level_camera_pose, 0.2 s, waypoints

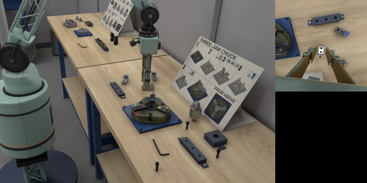R 61 659 1269, 0 100 0, -11 0 99, 44. Base. Camera 717, 1 50 87, 100 -3 0
R515665567500600500489500599044 B500500500

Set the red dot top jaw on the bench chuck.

R515669567500600500489500599044
